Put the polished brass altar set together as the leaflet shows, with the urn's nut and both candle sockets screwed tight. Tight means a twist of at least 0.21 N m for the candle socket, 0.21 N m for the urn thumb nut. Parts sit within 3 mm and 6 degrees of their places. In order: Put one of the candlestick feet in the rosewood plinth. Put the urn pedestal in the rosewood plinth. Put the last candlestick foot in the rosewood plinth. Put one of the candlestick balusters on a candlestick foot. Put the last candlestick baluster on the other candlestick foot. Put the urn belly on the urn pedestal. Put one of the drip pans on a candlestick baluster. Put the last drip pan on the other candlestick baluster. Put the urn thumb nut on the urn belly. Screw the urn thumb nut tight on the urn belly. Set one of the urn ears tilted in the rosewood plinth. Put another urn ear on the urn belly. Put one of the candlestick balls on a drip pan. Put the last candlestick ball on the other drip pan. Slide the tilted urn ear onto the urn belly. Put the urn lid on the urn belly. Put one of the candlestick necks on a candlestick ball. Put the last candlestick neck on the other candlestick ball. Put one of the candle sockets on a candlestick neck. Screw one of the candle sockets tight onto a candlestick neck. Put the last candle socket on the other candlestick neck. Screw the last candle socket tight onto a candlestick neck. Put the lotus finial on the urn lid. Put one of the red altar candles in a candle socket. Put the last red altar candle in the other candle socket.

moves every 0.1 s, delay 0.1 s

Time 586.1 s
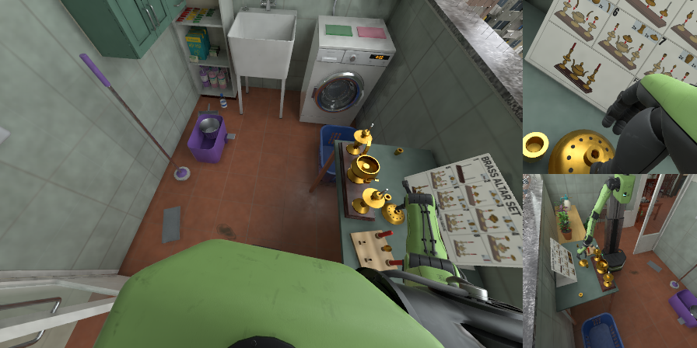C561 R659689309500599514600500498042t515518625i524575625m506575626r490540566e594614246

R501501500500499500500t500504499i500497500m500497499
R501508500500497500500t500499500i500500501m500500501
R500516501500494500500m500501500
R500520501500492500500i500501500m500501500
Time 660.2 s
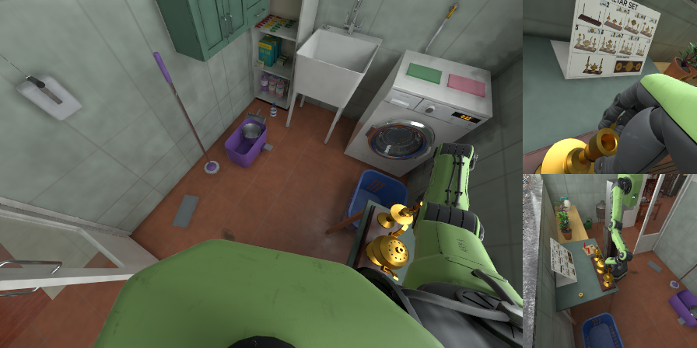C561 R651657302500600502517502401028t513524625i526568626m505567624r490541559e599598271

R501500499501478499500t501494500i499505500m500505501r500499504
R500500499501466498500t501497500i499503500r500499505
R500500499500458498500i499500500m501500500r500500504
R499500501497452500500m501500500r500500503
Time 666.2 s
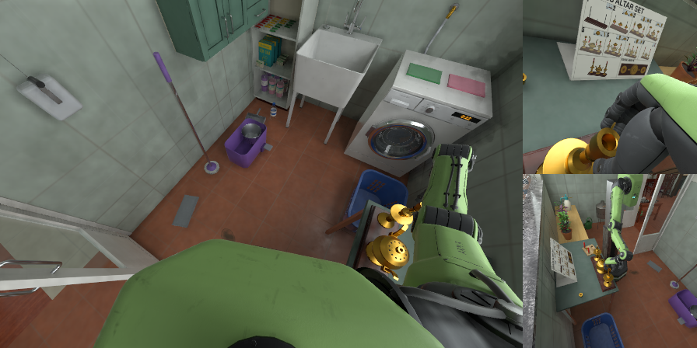C561 R652657302500600503525503403036t514521624i524572625m507571624r490541557e599599269

R500500499501459498500r500499506
R499500500498452500500t501502500i500499500r500500505
R500499502493448502500t500503500i500496499m500498500
R500500504488446503500t500505500i500494499m500495500r500500502
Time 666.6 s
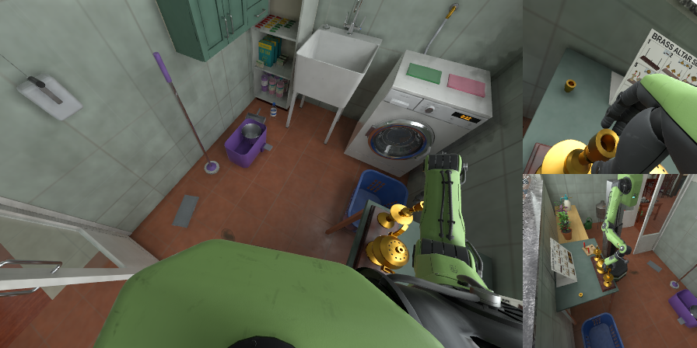C561 R652657301499600501577501436038t515520624i524574626m507573625r490540565e599608253

R499501505484446504500i500494500
R498502504484453502500t500504500m500495500
R498501503486463501500t500503500i500496500m500495500
R499501502492479500500t500503500i499501500m500495500
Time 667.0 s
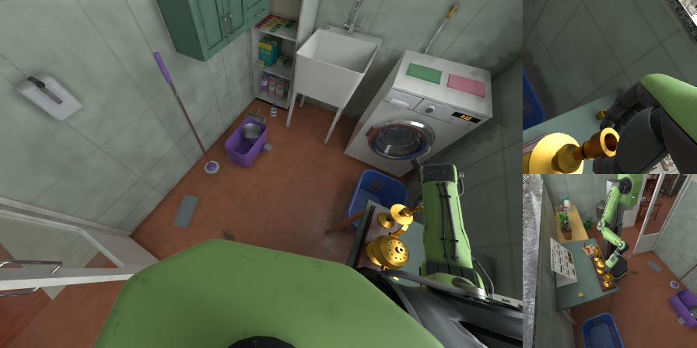C561 R652657302503598479600498503029t515524624i524568626m507568625r490540566e600610242

R499500502498494500500t500501500m500501500
R499500501503508500500t501513497i499492498m500495497r500500499
R500500500507518500500t503527491i498484496m499488494r500500497
R501500499510528500500t504532487i498481494m499483492
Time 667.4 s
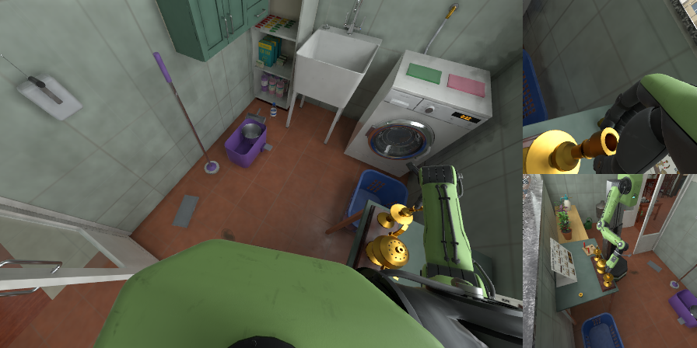C561 R652657302503597477600498507026t514527624i524568625m506567625r490540566e600610240

R500499498512535499500t505533487i498482494m499483493r500500497
R500499498513538498500t506536484i497480493m499482492r500500497
R500499498513539496500t507539481i497478492m499480491
R499499498510540497500r500500497
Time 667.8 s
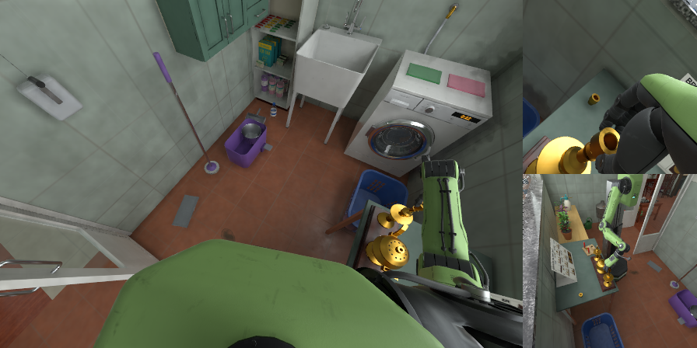C561 R652658302498600495591499458023t513528624i524567625m505565624r490540561e599610246

R500499498507541498500r500500497
R501500499503542500500
R501500500501541502500t507534485i496481493m501484493r500500498
R501499500499536502500t503516496i498492498m501493498r500501500
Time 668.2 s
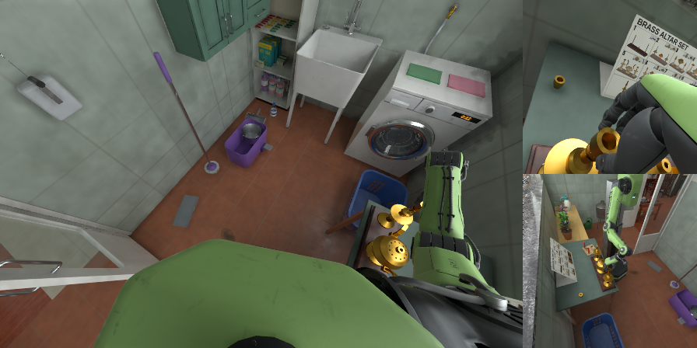C561 R652658302500600504552503415022t513528624i525566625m504564624r490540558e599607257

R500499500499529501500t501500500i500501500m500501500r500500501
R500499500500519500500t500499500i500502500m499502500r500500502
R500499500500509500500t501498500i500504500m499503500
R500500500500498500500t501497500i500504500m500504500
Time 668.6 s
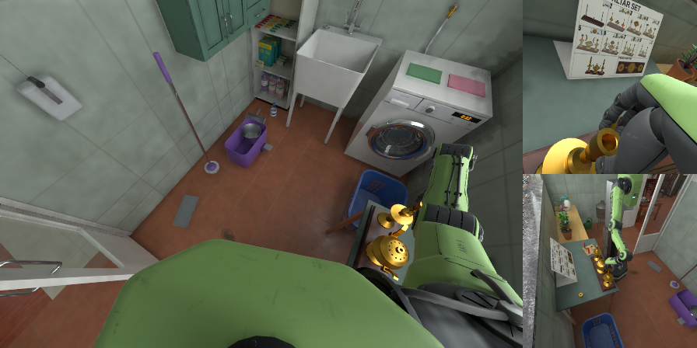C561 R652658302500600503518502402027t512525624i525568625m504566624r490540559e599598270

R500500500501488500500t502494500i500506500m501507501r500500503
R501500499501475499500i499503500m501505501r500500504
R500500498501464498500t501497500m501503501r500500505
R499500499500456498500i499500500m501501500
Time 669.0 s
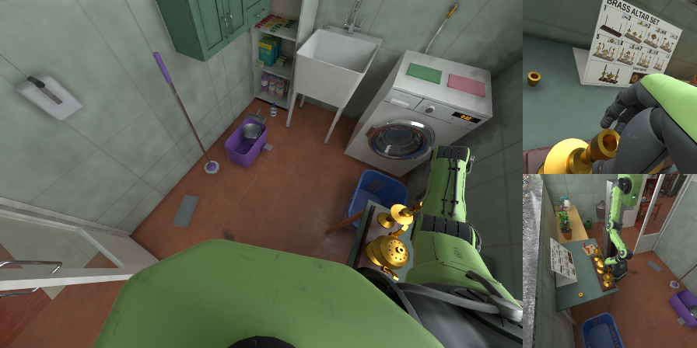C561 R652657301500600503541503409038t514520624i525573625m505572625r490540563e599602265

R499500501496450501500r500500502
R500500503491447503500t501505500i500495500m501495500r500500501
R500501504486446504500m501496500r500500501
R500501505484449503500i500495500m500496500
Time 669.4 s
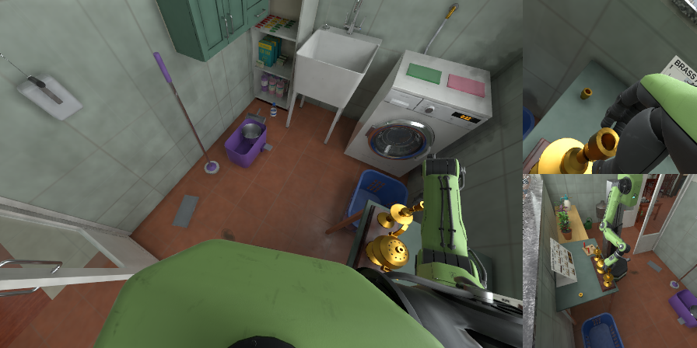C561 R652657302498600494591499459034t515522624i524571625m506571625r490540565e599609248

R499501504485457502500t500503500i500495500m500495500
R498500503488468500500t500503500i500494500
Rt500503500i500499500m500495500
R499500501500500500500t501509498i499494498m500496498
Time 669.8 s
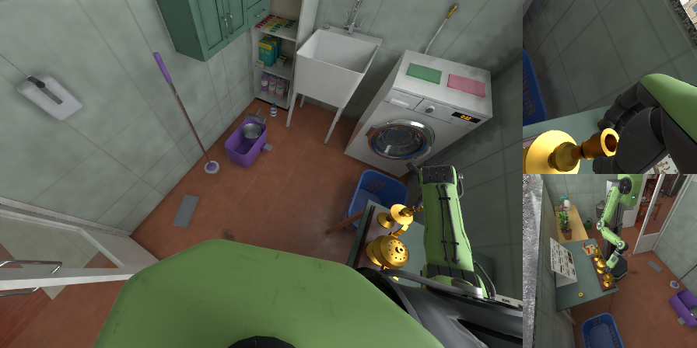C561 R652657302505597475599498514027t515525624i524567626m506567626r490540566e600610240

R499500500505513501500t502526492i497485495m500488495r500500497
R500500499508522500500t504540483i497478492m499482491
R500500498511530499500t506541481i497477491m499480490
R500499498513536498500t507541480i496476491m499479490r500500497
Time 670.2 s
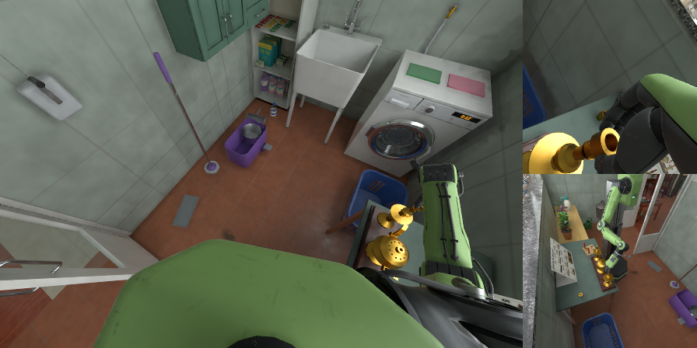C561 R652658302501598482600498493023t514527624i525566625m506565625r490540563e600610242

R500499498513539497500
R500499498512540497500r500500497
R499500498509540497500r500500497
R500500499505541499500
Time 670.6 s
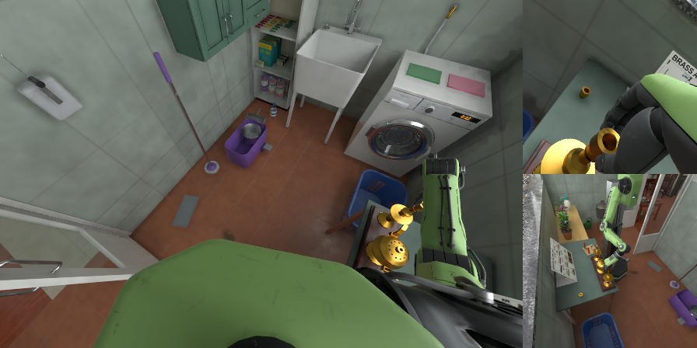C561 R652658302500600501580500440023t514527624i523566626m507565624r490540560e599609248

R500500500502541501500r500501497
R500500501500539502500t504529489i499484495m499487495r500500499
R500500501499533501500t501507498i500496499m500497499r500500501
R500500501500525501500t500499500i500501500m500501500
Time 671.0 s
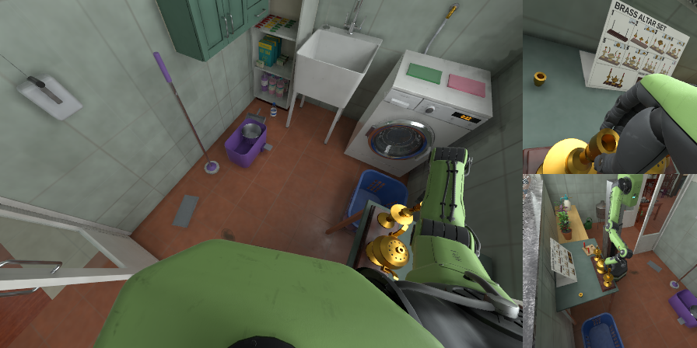C561 R652658301500600503535503406024t514527624i523566626m506565624r490541558e599604263

R500500501500515500500t500498500i499503500m500503500
R500500500500505500500t501497500i499504500m500504500
R500500500500494500500t501495500i499505500m500505501r500500501
R501499500501483499500t501494500i500506500m500506501r500500504
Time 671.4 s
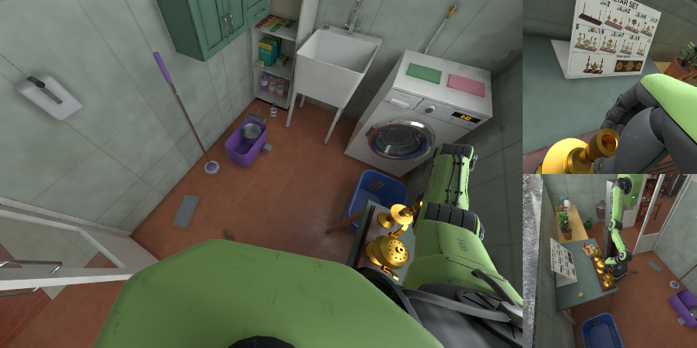C561 R652658302500600502518502402031t514523624i523570626m507568624r490541559e599598271

R500500499501470498500t500497500i501503500m500504501r500500505
R500500499501461498500r500500505
R499500499498454499500t500501500
R500500501494448501500t500502500i501498500m500499500r500500502
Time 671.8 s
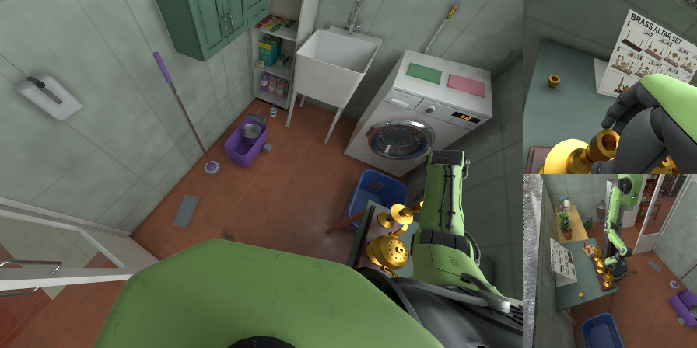C561 R652657302501600503560502420039t515519624i523574626m507573625r490540565e598606258

R500500503489445503500t500505500i500494500m500495500
R500501505484446504500i500494500
R499501505483452503500t500504500i500494500m500495500
R498501504486461501500t500504500i500494500m500495500
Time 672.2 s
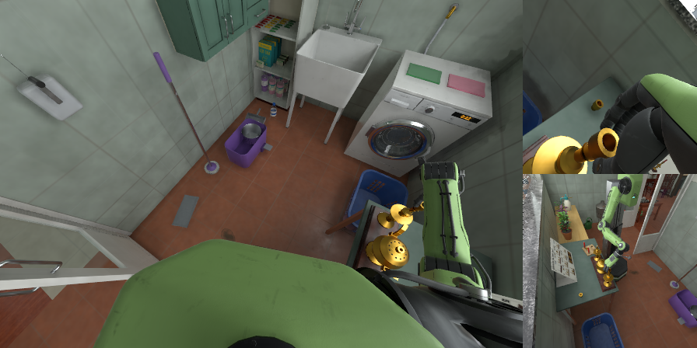C561 R652658302500599485599498485030t515524624i524568626m507569625r490540566e599610244

R498501503491474500500i500498499m500495500
R499500502496488500500t501500500i500497499m500499500
R499500501t502517496i499489497m499492497r500500499
Rt503533488i497481494m499485493r500500497
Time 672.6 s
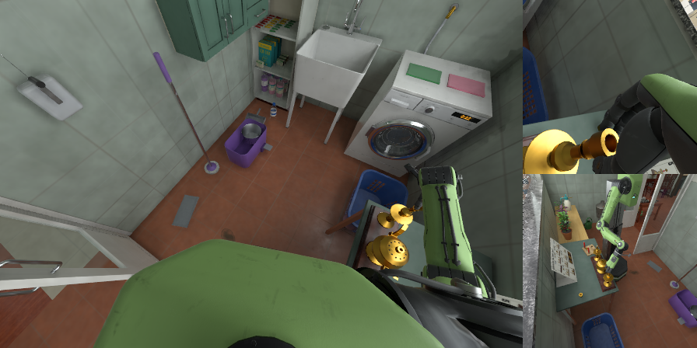C561 R652657302506596474599498517027t515524624i524568626m507566626r490540566e600610240

Rt504542480i496476491m499480490
R499500501501501500500r500500497
R499500501501503500500t505541480i497475490m499479490r500500497
R499499500503509501500
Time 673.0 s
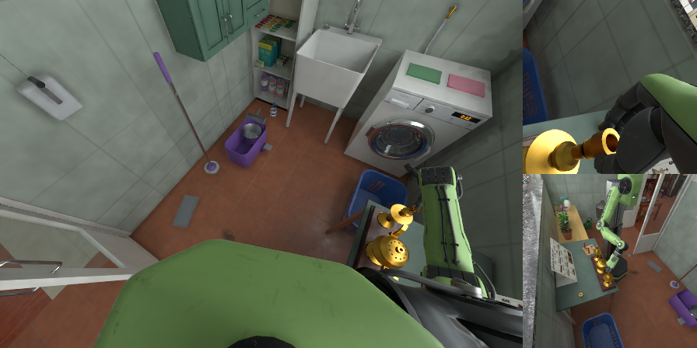C561 R652658302506597475599498515023t514528624i522567626m506565625r490541562e600610240

R500499499506516501500r500500497
R500499498509525500500
R500499498512533499500i498474490r500501497
R500499497513538498500
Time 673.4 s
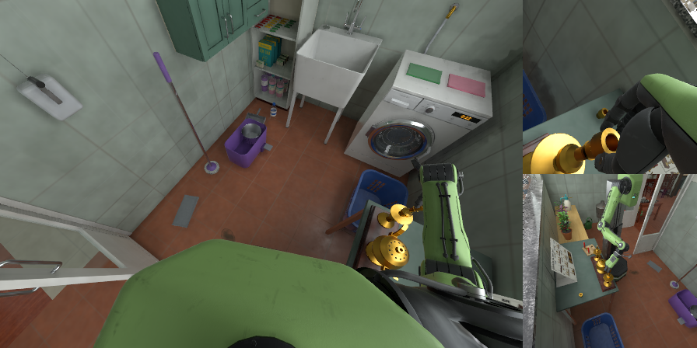C561 R652658302500599484599498488023t514528624i523567626m503565625r490541559e599610242

R499499497513539497500
R499499498510540497500i493476491r499501498
R500499499507541498500
R500500500504541500500
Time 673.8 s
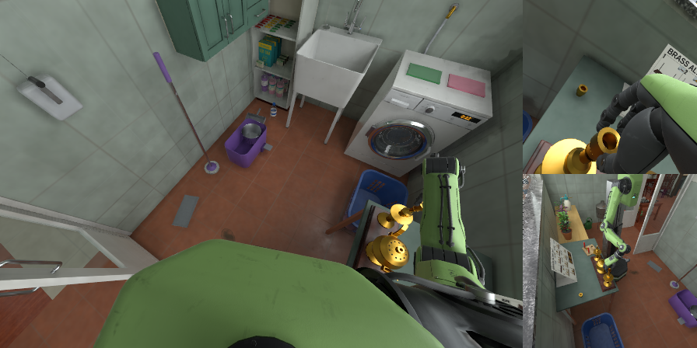C561 R652658302500600501576501435021t512528624i526565626m503563624r490542557e599609249

R500500500501540501500t508540482m502481491r500501499
R500500500500537502500t503520494i498488497m502491497
R500500501499531501500t499500500i501500500m500501500r500500501
R499500501500521500500t499499500i501501500m500502500r500499501
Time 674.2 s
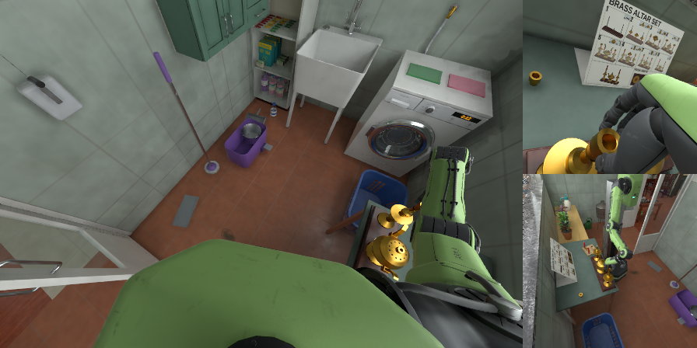C561 R652658301500600503531503405023t513527624i524566626m503563624r490543555e599603264

R499500500500511500500t499498500i500503500m499503500
R500500500500500500500t500497499i500504499m499504500
R500499500500490500500t501493499i499508499m500508500r500499503
R501499499501478499500t502494500i499505500m502506501r500499505
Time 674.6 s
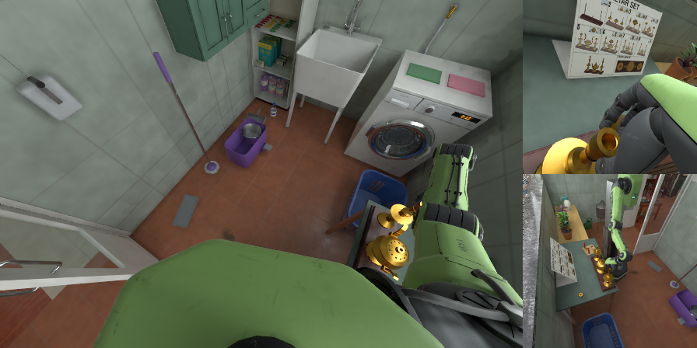C561 R652658302500600503520503402030t512524624i525570626m502567624r490542557e599598271

R501500499501466498500t502497501i499503500m503504501r500499505
R500500499500457498500t502500501r500499506
R499500500497451500500m502501500
R500500502492447502500t501505500i500495500m501496500r500500504
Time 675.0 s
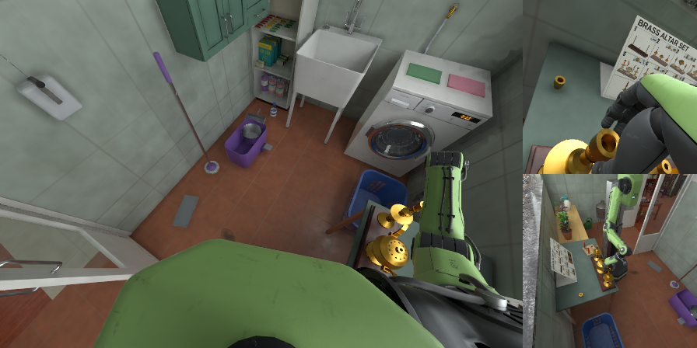C561 R652657301500600503566502425039t514519624i524574626m505573625r490540563e598607257

R500501505487446504500t501506500i500494500m501495500
R500501506483447504500
R499501505484455502500t500505500i500494500m500495500
R498501503488465500500t500504500i500494500m500495500
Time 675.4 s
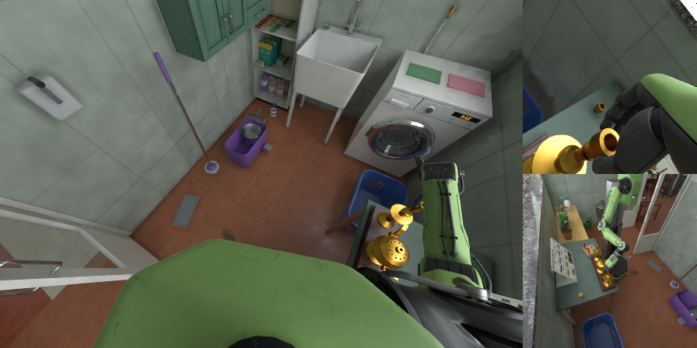C561 R652658302500598482600498492029t515524625i524569626m506568625r490541566e599610243

R498501501494482500500t499500500i500499500m500499500
R499500500499497500500t501516495i499492497m500493496r500500499
R499500500504511501500t503532488i497483494m500485493r500500497
R500500500507520501500t505543479i497477491m499479490
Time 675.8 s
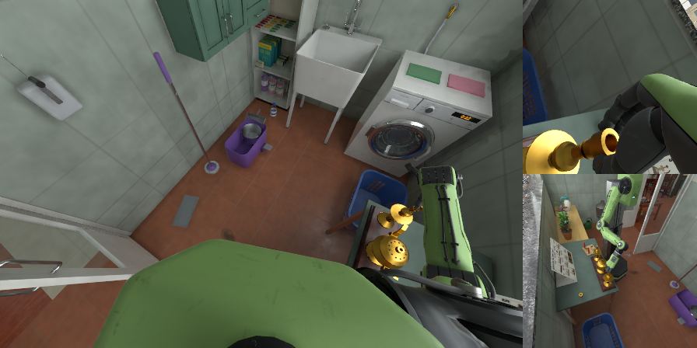C561 R652658302505597476599498512025t515527624i524567626m506566625r490541566e600610240

R500499499511529500500t506541481r500500497
R500499498513536498500t507541480i496477491m499479490r500500497
R500499498513539497500
R500499498512539497500r500500497
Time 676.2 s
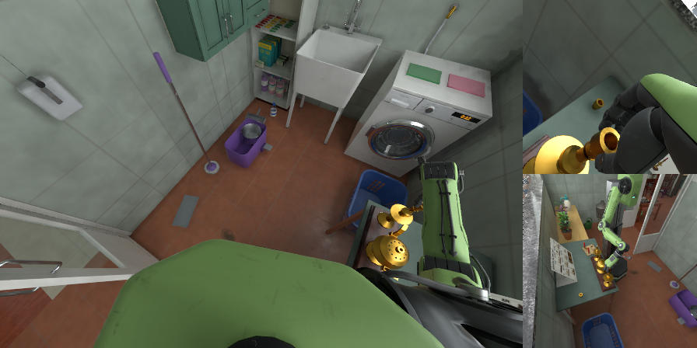C561 R652658302498600491595499468023t514528624i524566625m506566624r490541562e599610244

R499499498509540497500
R500500499506541498500m499480491r500501497
R500500500503541500500
R500500501500540502500t504533487i498482494m499485494
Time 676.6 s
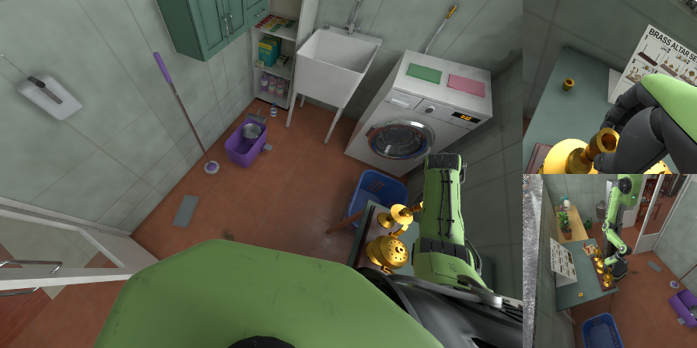C561 R652658302501600503562502421023t515527624i523566625m506565624r490541558e598608254

R500500501499535502500t501512497i500494499m500495499r500499501
R500500501499527501500t500499500i500501500m500501500
R500500500500516500500t500498500i500502500m500502500
R500500500500507499500t500497500i499503500m500503500
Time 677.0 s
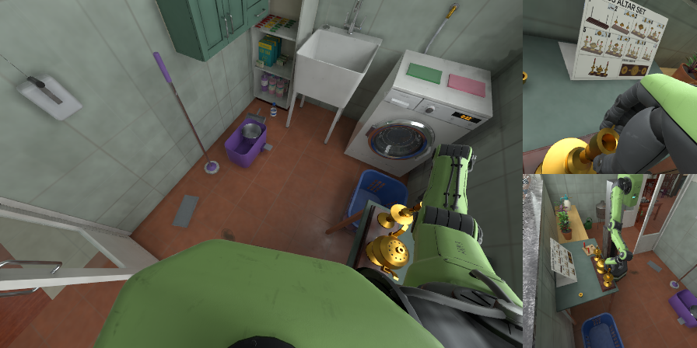C561 R652658302499600502520502402026t515525625i524568626m506566624r490541559e599599269

R500500500500496499500t501497500i499504500m500504500
R500499500501486500500t501494500i500506500m500507501r500500503
R501500499501473499500t500496500m500504501r500500505
R500500499501462498500i501501500r500500505
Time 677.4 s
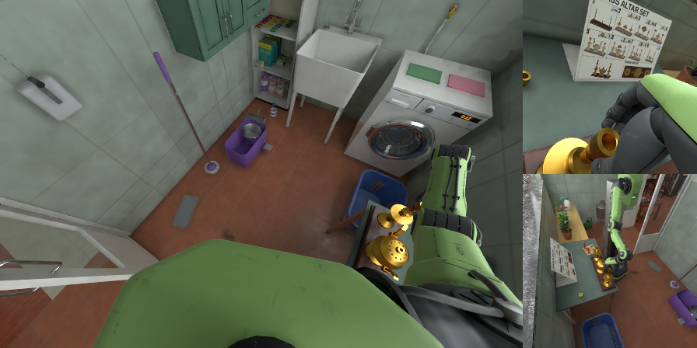C561 R652658302500600503530503405037t516521625i523573626m506572625r490540560e599600268

R499500499499455499500m500501500r500500504
R500500501495449501500t500501500
R501500503490446503500t500506500i500495500m500495500
R500501505485445504500i500494500m500496500
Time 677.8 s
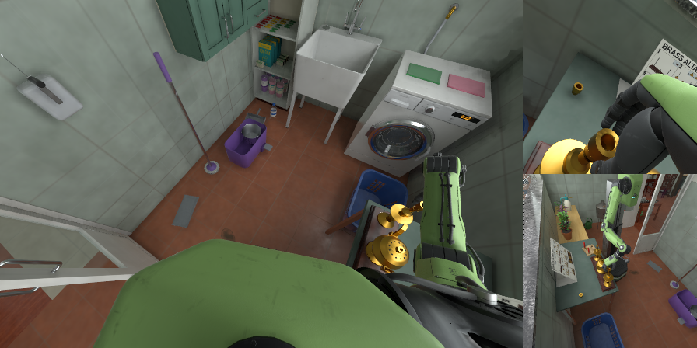C561 R652658302499600498584500445038t515520625i524573626m506573625r490540565e599609251

R499501505484450503500t500505500m500495500
R498501504485459501500t500505500i500494500m500495500
R498500503490472500500t499500500i500499500
Rm500498500
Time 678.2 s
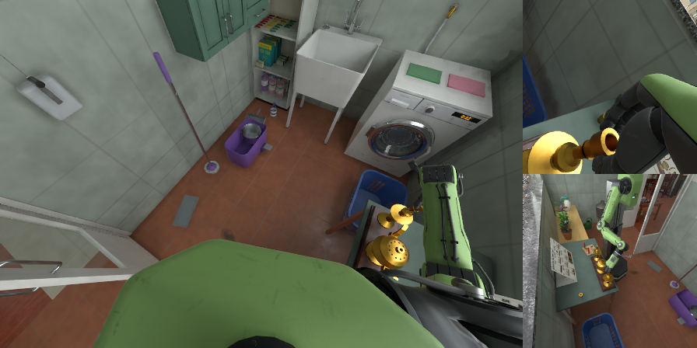C561 R652658302504597477600498509027t516525625i524568626m506567625r490540565e600610241

R499500501501503500500t501515496i499491498m500494498
R500500500505515501500t503531489i498483495m499487494r500500497
R500500499509524500500t503532488i498482494m499486493
R500499498512532499500t504532488i497482494m499485493
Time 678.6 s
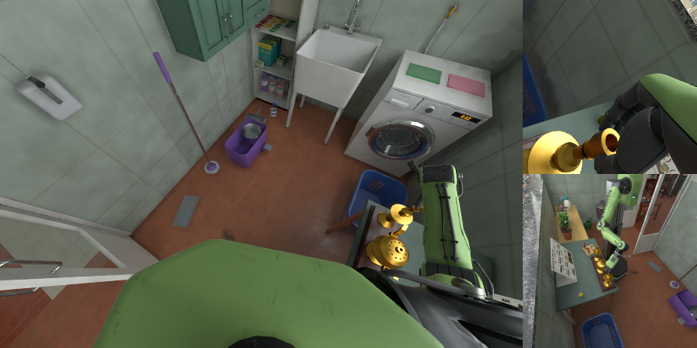C561 R652658302502598479600498501024t514527624i524566626m506566625r490540564e600610241

R500499497513537498500t506533486i497481493m500484493r500500497
R500499497512539497500t506536485i497480493m500483493
R499499498511539497500t507537484r500500497
R499500498508540498500i496479492r500501497
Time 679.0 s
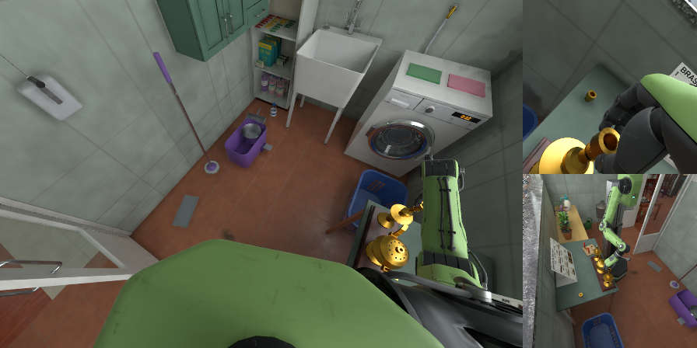C561 R652658302499600498587500450023t514527624i525566626m506565624r490540561e599610247

R500500499505541499500t507541480i496477491m499481491
R500500500502541501500t507542480m499481492r500501497
R500500501500538502500t504525491i498487496m500489496r500500499
R500500501499531502500t501502500i499499500m501499500r500499501
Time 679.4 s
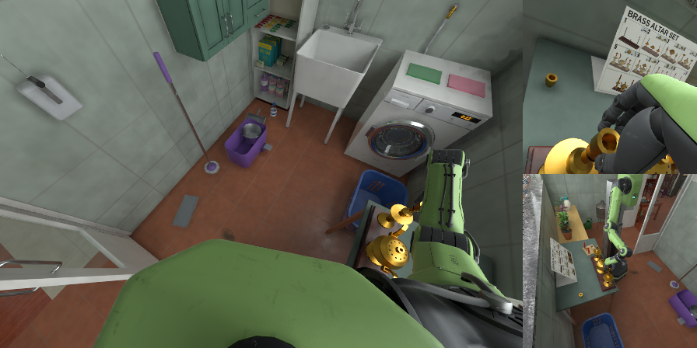C561 R652658302500600504544503410023t514527624i526565625m505565624r490542557e598606260

R499499500499522500500t500499500i499502500m501501500
R499499500500513500500t501497500i499503500m500503500
R500500500500503500500t501497500i499504500m500504500
R500500500500492500500t501494500i499507500m500507501r500500502
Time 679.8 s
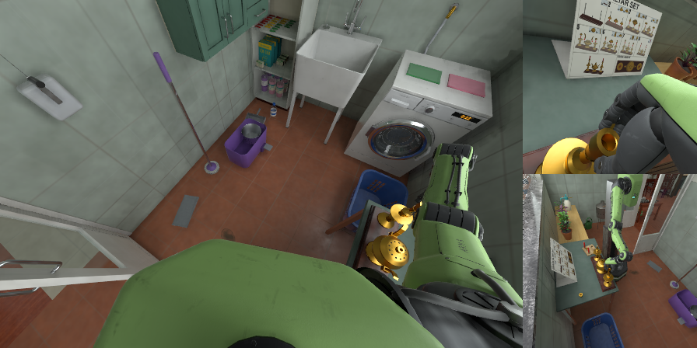C561 R651658302500600503517503401029t514524624i525568626m506568624r490541559e599598271

R501500499501481499500i499505500r500500504
R501500499501468498500t501497500m500503501r500500505
R500500499501459498500t501500500r500500505
R499500500498452500500
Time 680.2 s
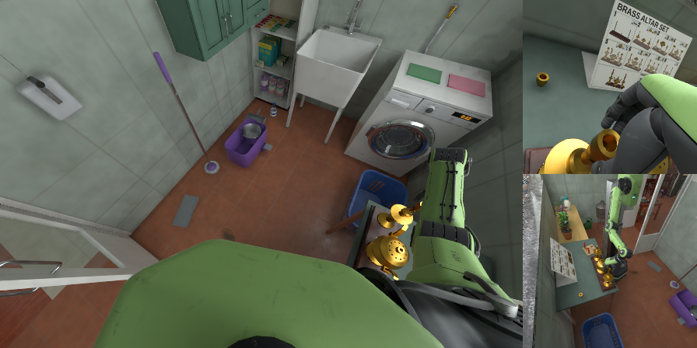C561 R652658302500600504549503413039t515519624i524574626m506574625r490540563e598604262

R500500502493448502500t500504500i500496500m500497500r500500502
R500500504488446504500t500506500i500494500m500495500
R500501505484446504500i500493500m500495500
R499501504484453502500t500505500i500493500m500495500
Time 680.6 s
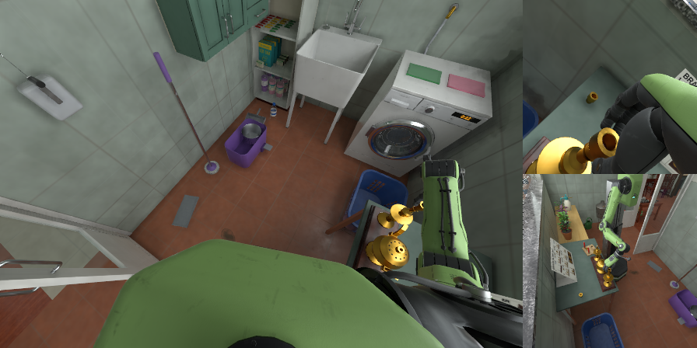C561 R652658302498600490595499470031t515524624i524570626m506570625r490540566e599610246

R498501503487462500500t500499500i500493500m500495500
R498500502492477500500t500499500i500498499m500495500
Rt501513497i499491498m500495498
Rt503530490i497483494m499487494r500500497
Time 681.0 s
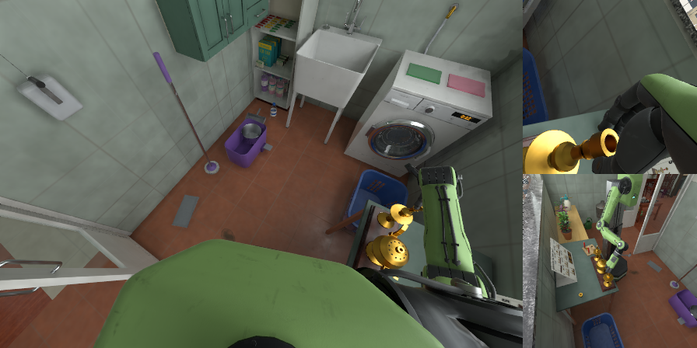C561 R652658302506596474599498516028t515524625i524567626m506566626r490540566e600610240

Rt505543480i496476491m499481490
R499500501t505542480i496476490m499480490
R499500501501502500500t505542480i497474490m499480490r500500497
R500500500501504500500t505540481i498475490
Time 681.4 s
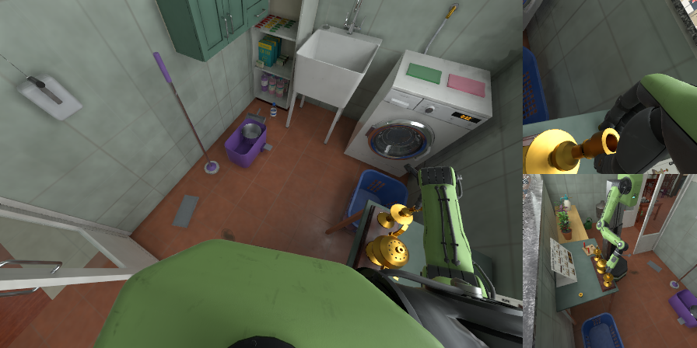C561 R652658302506597475599498516023t515527624i522566626m506565625r490540563e600610240

R500500500504510500500t504533487i498479493m500484493r500500497
R501500499506518500500t505534486m501484493r500501497
R501499498510527500500t506536484i495479492m501483492
R500499498512535499500t508537484i496478492r500501497
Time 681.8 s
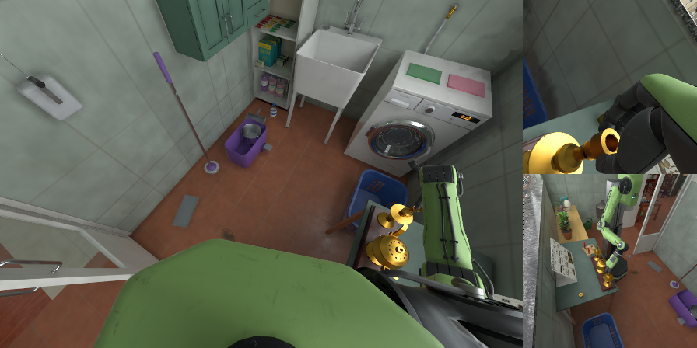C561 R652658302501598481600498497023t513527624i525565626m506565625r490541559e600610241

R500500498513538498500t507531488i497482493m500486494
R499500498512539497500t507535486i496479493m499484493r500501498
R499500498510540497500t508539482i496477491m499482492
R500500499507541498500t508542479i496475490m499480491r500501499
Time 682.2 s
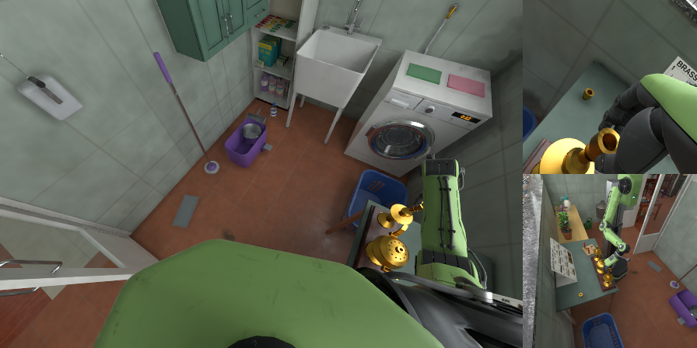C561 R652658302499600499584500445023t514527624i524566626m506565624r490542556e599610248

R500500500503541500500t507541480i496476490m499481492
R501500501501540502500t506534487i495481493m499485494
R501500501499536502500t504515496i497493498m499493498
R500499500499529501500t502499500i500501500m501500500
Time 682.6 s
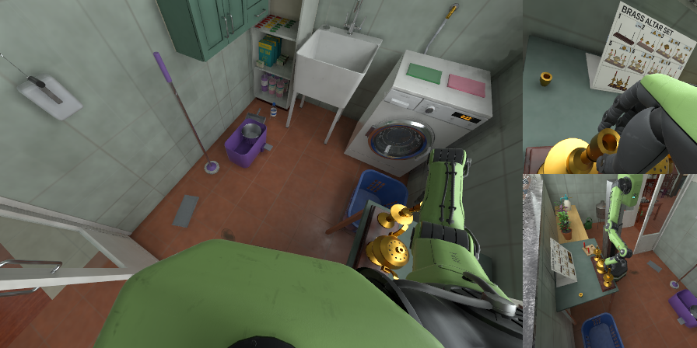C561 R652658302500600503539503408022t512527624i525565626m505564624r490543556e598604261

R499499500500519500500t502498500i501502500m501502500
R500500500500509500500t502497500i500503500m501503500
R500500500500498500500t501497500i500504500m500504500
R500500500501488500500t502493500i499508499m500509500r500498504
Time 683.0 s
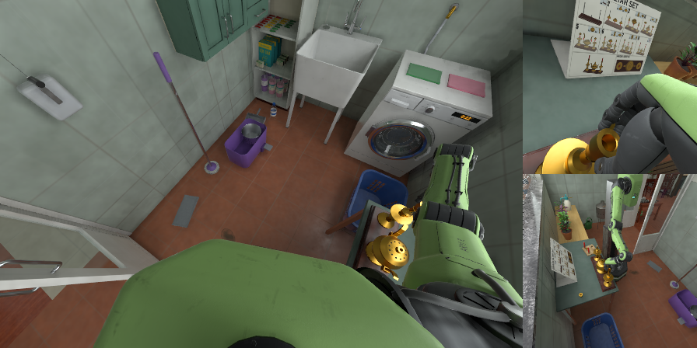C561 R652658302500600503517503402029t513523624i526568626m506567624r490543556e599598271

R501500499501475499500t501495500i499506499m500507500r500499505
R501500499501464498500t501498500m500503500r500499505
R500500499500456498500t501501500i499500500r500499506
R499500501496450500500r500499505
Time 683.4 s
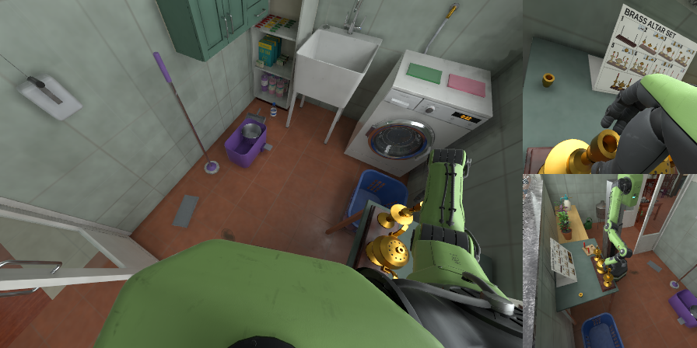C561 R652658301500600504555503416040t514519624i525574625m506574625r490541561e598605260

R500500503491446502500t501506500i499496500m500496500r500499505
R500500505486446504500t500505500i499496500m500496501
R499501505483449503500i500496500
R498501504485457502500t500499500i500496500m500496500
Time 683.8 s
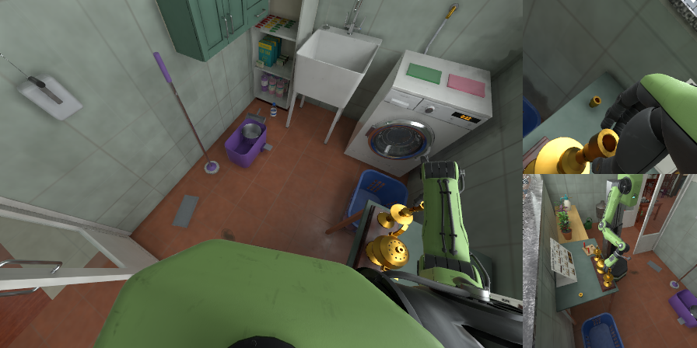C561 R652658302499599488597498478032t515523624i524570625m506570625r490540566e599610245

R498501503488469500500i500496500m500495500
Ri500496500m500495500
R500500501500500500500t500501500i500499500m500499500
R500500500505512500500t501519496i499492498m500492497r500500498
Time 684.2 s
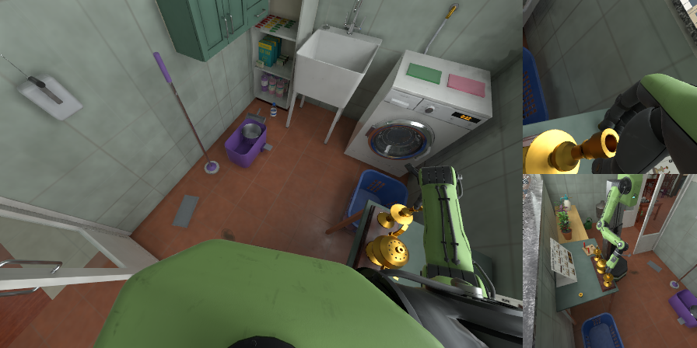C561 R652658302505597475599498514029t515522624i524567625m506566626r490540566e600610240

R500500499508522500500t503535488i498484495m499485493r500500497
R500500498511531500500t504537485i498482494m499483492
R500500498513536498500t505537484i497480493m499481491r500500497
R500499497513539497500t506537484i497479493m500480492r500500497
